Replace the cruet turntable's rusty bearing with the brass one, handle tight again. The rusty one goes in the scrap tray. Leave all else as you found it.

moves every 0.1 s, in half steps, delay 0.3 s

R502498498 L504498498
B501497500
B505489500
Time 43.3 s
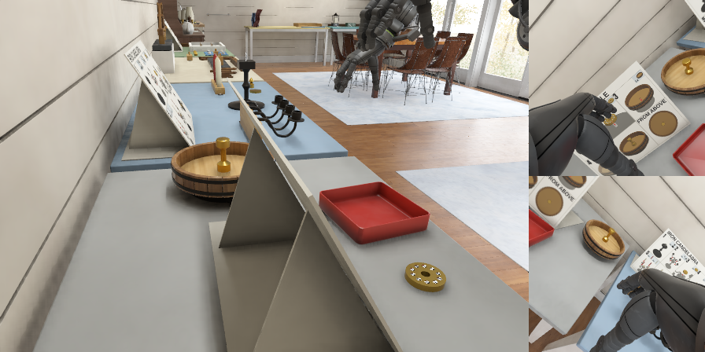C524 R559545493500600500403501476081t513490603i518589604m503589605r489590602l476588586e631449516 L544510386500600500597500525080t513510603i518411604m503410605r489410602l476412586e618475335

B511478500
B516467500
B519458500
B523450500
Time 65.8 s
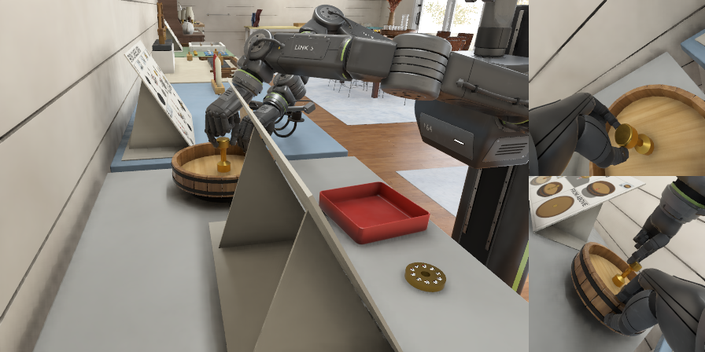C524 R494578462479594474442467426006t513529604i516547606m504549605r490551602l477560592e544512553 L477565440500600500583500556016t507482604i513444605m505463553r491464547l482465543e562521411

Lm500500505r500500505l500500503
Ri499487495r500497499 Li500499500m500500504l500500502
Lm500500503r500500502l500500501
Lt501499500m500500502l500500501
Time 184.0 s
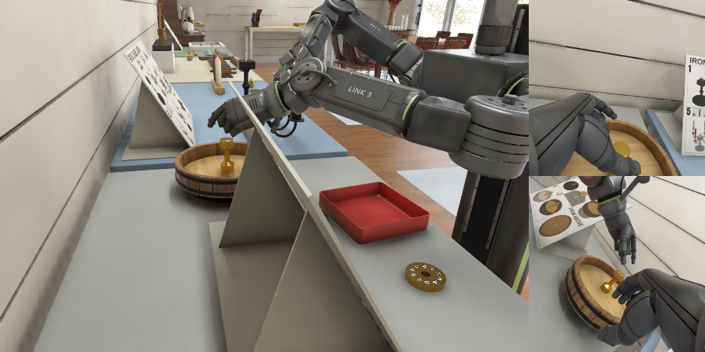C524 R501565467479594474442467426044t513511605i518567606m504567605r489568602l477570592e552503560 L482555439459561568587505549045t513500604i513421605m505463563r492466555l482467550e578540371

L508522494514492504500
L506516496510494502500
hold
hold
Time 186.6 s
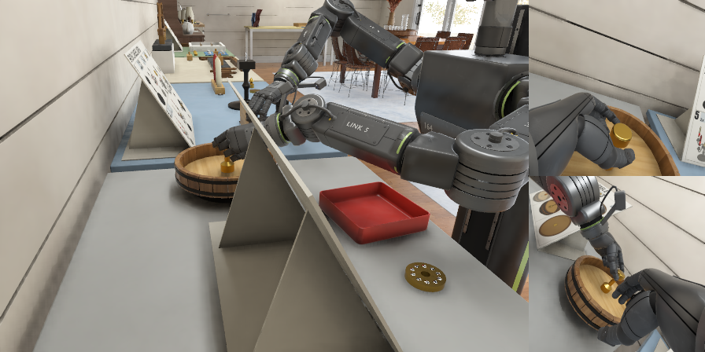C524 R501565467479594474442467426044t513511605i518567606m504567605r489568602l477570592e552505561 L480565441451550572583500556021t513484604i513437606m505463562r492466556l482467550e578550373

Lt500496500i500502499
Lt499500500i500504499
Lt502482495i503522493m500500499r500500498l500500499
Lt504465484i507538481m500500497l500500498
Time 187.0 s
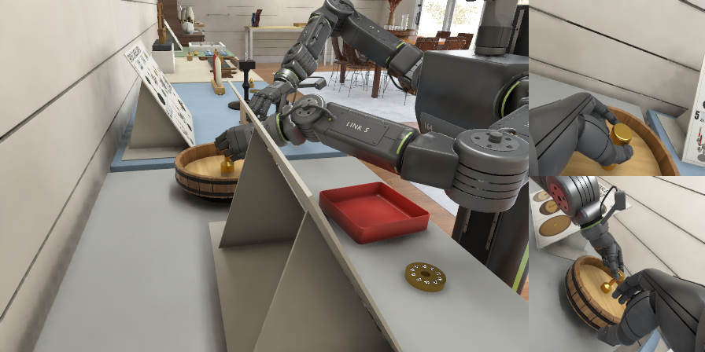C524 R501565467479594474442467426044t513511605i518567606m504567605r489568602l477570592e552505561 L480565441451550572583500556016t513480605i513441606m505463562r492466556l482467550e578550373

Lt507455473i510546468r500500497
Lt506456474i509545469m500500497l501500498
Li510545468m500500497r500500498l501500498
L504498496500498500500t506459475i510547468r500500498
Lt506460476m500500497r500500498l500500498
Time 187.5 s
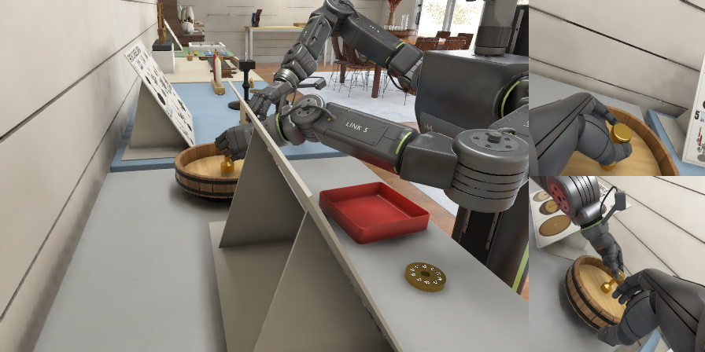C524 R500565468479594474442467426044t513511605i518567606m504567605r489568602l477570592e552505561 L480566441451550572583500556011t513477604i513443605m505463560r492466553l482467549e578550373

L502498494
Lm500500498r500500498l500500498
Lm500500498r500500498
L502498494500498500500
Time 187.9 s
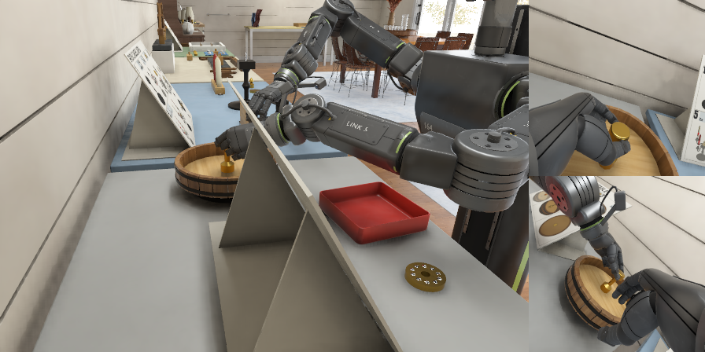C524 R500565468479594474442467426044t513511605i518567606m504567605r489568602l477570592e552505561 L480566441451550572583500556011t513475603i513441605m505463556r492466551l483467546e578551373

L502498496500492500500m500499498r500499498l500499498
L504498496500488500500
L504498496500484500500
L504498496500486500500
hold
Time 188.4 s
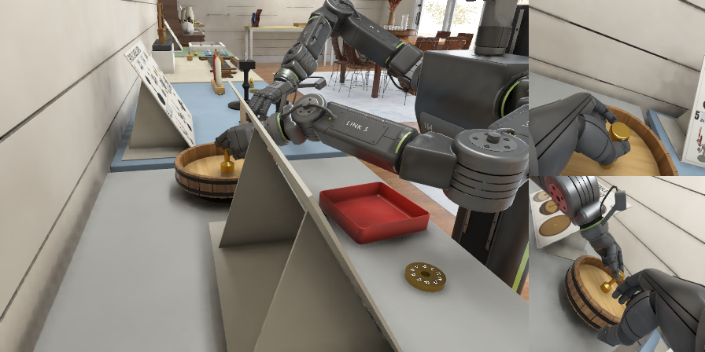C524 R501565468479594474442467426044t513511605i518567606m504567605r489568602l477570592e552505561 L480565442449550570581500559011t512475603i513441605m505462553r492466548l482466543e577551374

Lr499499499l500499500
hold
L502498494
hold
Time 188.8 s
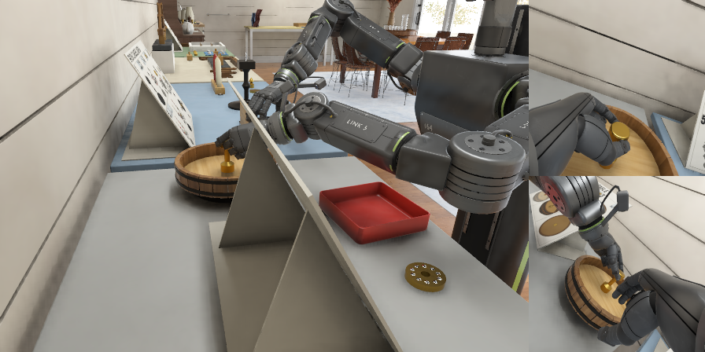C524 R500565468479594474442467426044t513511605i518567606m504567605r489568602l477570592e552505561 L480566442445550567578500563011t512475603i513441605m505462553r492465547l482466543e577552374

L502498494500498500500
L502498494500492500500
L502496494500488500500e496500506
Re498500498 L504496494500484500500
L504498494500484502500
L504498494
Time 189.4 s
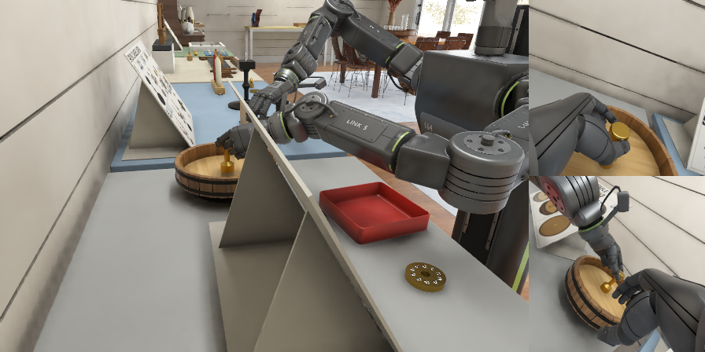C524 R500565468479594474442467426044t513511605i518567606m504567605r489568602l477570592e552505561 L480565442443550565575500566011t512475603i513441605m505462553r491465547l482465543e576552375

hold
L504498494500496500500
hold
hold
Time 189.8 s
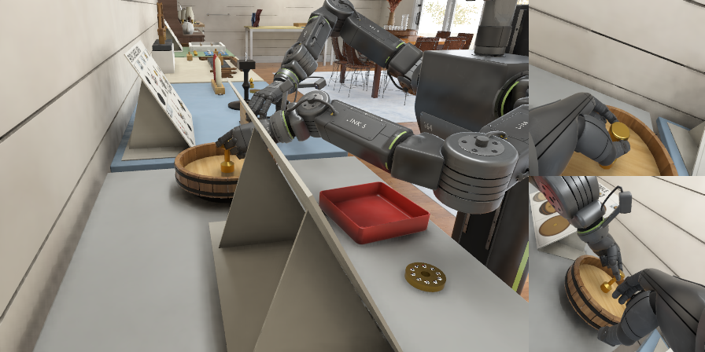C524 R500565468479594474442467426044t513511605i518567606m504567605r489568602l477570592e552505561 L480565442439550562572500570011t512475603i513441605m505462553r491465547l482465543e576553376

hold
L504498494500494500500
L504498494500490500500e496496504
L504498494500486500500
L504498494500484500500
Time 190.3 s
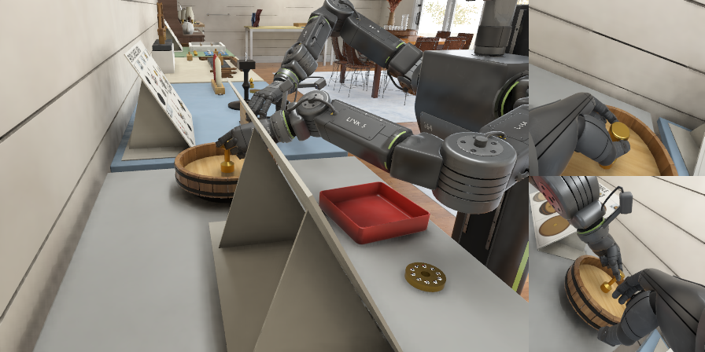C524 R500565468479594474442467426044t513511605i518567606m504567605r489568602l477570592e552505561 L480565442439550562571500570011t512475603i513441605m505462553r491465547l482465543e575553376

hold
hold
hold
hold
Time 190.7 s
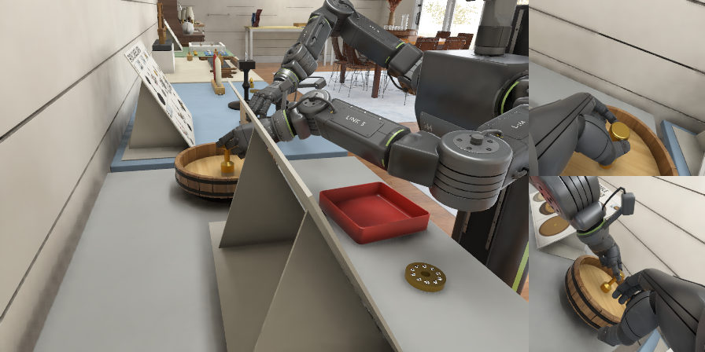C524 R500565468479594474442467426044t513511605i518567606m504567605r489568602l477570592e552505561 L480566442435550557566500575011t512475603i513441605m505462553r491465547l482465543e574553378

L504498492500490500500
L504498494500482500500
L506498494500476500500
L506498494500474500500
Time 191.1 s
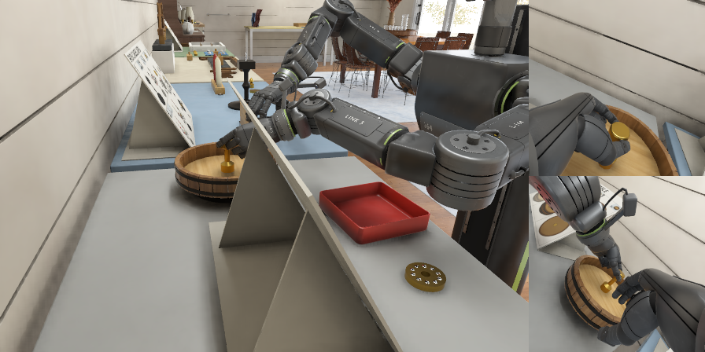C524 R500565468479594474442467426044t513511605i518567606m504567605r489568602l477570592e552505561 L480566442434550556564500576011t512475603i513441605m505462553r491465547l482465543e574553378

L506498494500472500500
L506498494500474500500
L506498494500480500500
hold
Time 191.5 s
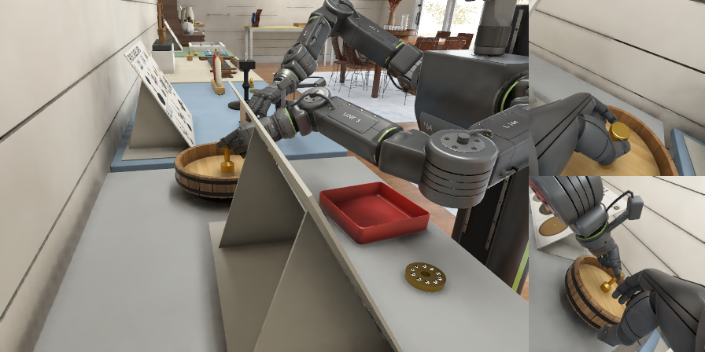C524 R500565468479594474442467426044t513511605i518567606m504567605r489568602l477570592e552505561 L480566442427550547554500584011t513475603i513441605m505462553r491465547l482465543e571554382

hold
hold
hold
hold
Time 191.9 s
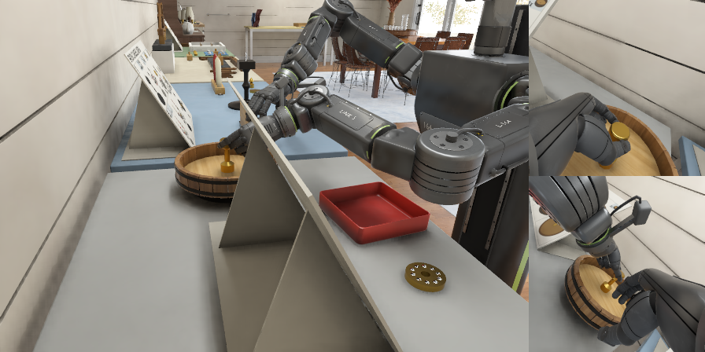C524 R500565468479594474442467426044t513511605i518567606m504567605r489568602l477570592e552505561 L479566442423550541547500588011t513475603i513441605m505462553r491465547l482465543e570554385

hold
L504498498500500500500
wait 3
L502498498
hold
hold
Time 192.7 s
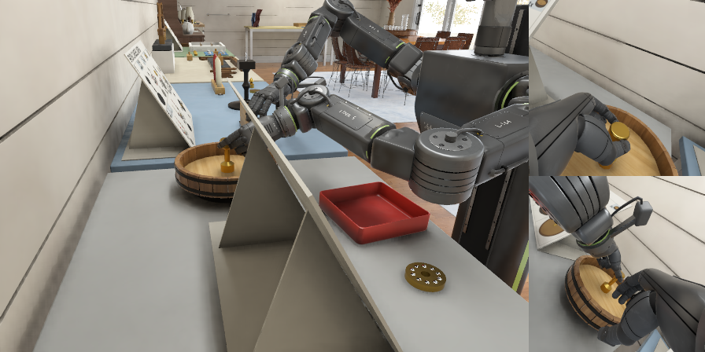C524 R501565468479594474442467426044t513511605i518567606m504567605r489568602l477570592e552505561 L479565442423550541547500588010t512475603i513441605m505462553r491465547l482465543e569554385

hold
L502498498
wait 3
Lt506467483i508541478r500499500
Lt502486495i502518495
Lt500501500i500499500r500501500
Li500498500r500501500
Lt500500499i500498500
Lt500501500i500498500
Lt500505500i500495500m500500501r500500501l500500501
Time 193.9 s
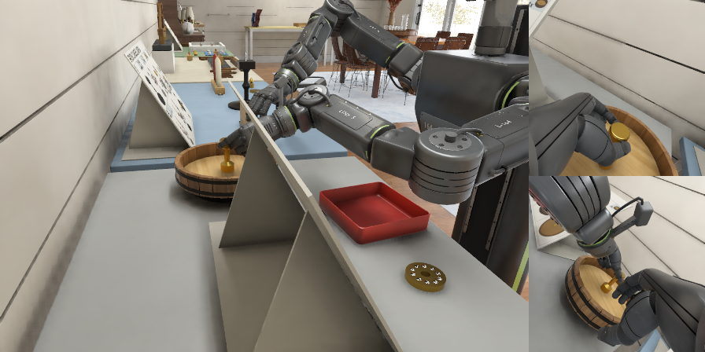C524 R501565467479594474442467426044t513511605i518567606m504567605r489568602l477570592e552505561 L479565442423550541547500588014t512478604i512439605m505462553r491465547l482465543e569554385

Lt500513501i500491500m500501504r500501503
Lt500511501i500494500m500500505l500502504
Lt500506501i500498500m500500505r500501505l500501503
Li500502500m500500505r500500504
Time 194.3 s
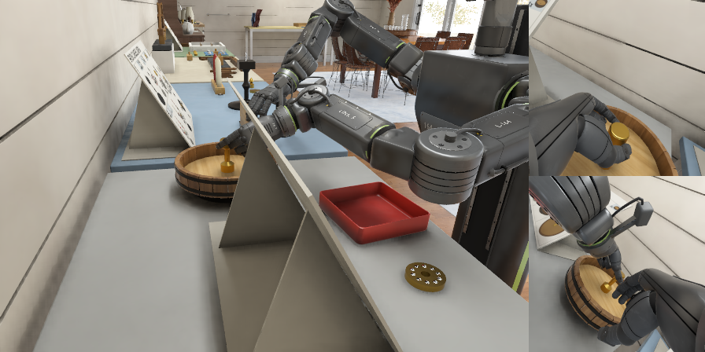C524 R501565467479594474442467426044t513511605i518567606m504567605r489568602l477570592e552505561 L479565442423550541547500588026t512486604i512432605m505463555r491466549l482465544e569554385

L504498498498504498500t501500500m500501504r500500503l501501503
L506496494496508494500r500500502
L504496492494512490500r500500502
L504496494492516486500m500500501l500500501
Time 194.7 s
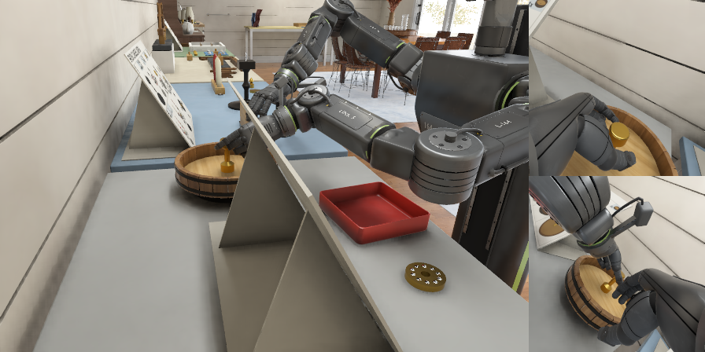C524 R501565467479594474442467426044t513511605i518567606m504567605r489568602l477570592e552505561 L479565442424550541547500588029t512489605i512432605m505463561r491466553l482467547e569554385

L502496496490518486500l500500501
L500494498490520484500
L500494498490522484500
L500494498488524482500
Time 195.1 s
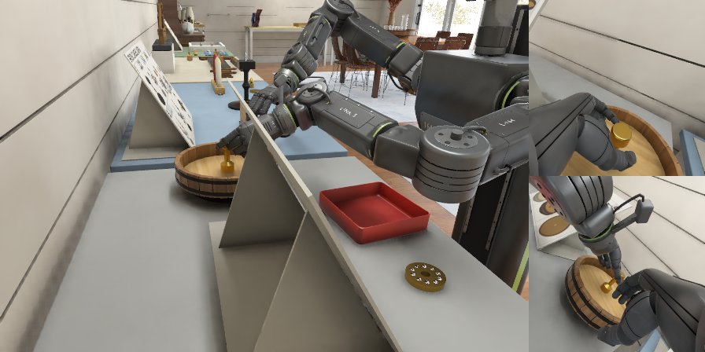C524 R501565467479594474442467426044t513511605i518567606m504567605r489568602l477570592e552505561 L480565441431557544554501584028t513489604i512433605m505464562r491466555l482467550e570552383

L500494498486526482500
L498494498486528482500
L498494500486528482500
L498492500484530484500e498470500
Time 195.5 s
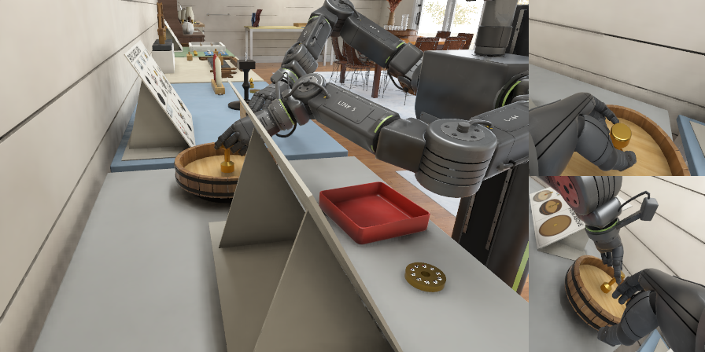C524 R501565467479594474442467426044t513511605i518567606m504567605r489568602l477570592e552505561 L480565441443566548565500576028t513489604i512433605m505464562r491466555l482467550e571548382

L498494500482530484500
L498494500482532484500
L498496500480532486500
L498494500480534486500
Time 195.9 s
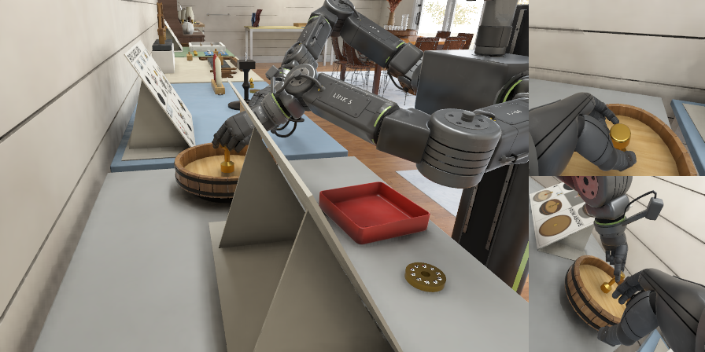C524 R501565467479594474442467426044t513511605i518567606m504567605r489568602l477570592e551505561 L480565441458576550576500565028t513489604i512433605m505464562r491466555l482467550e570544382

L500496500480534488500
L500496502480534490500
L500496502478536492500
L498496502476536494500
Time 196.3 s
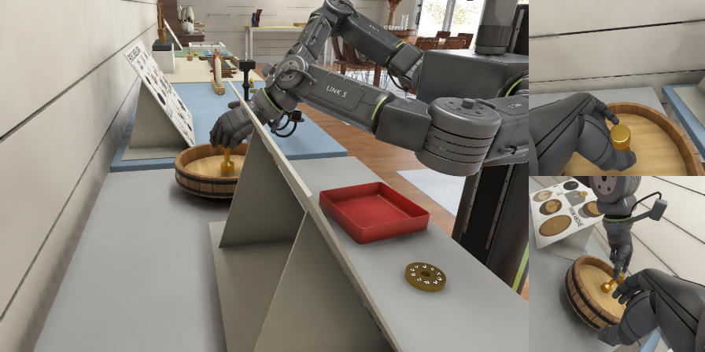C524 R501565467479594474442467426044t513511605i518567606m504567605r489568602l477570592e551505561 L480565441474584547587500549028t513489604i512433605m505464562r491466555l482467550e570541383

L498496502476536494500
L500496502474536496500
L500496502474538496500
L502496502474538498500
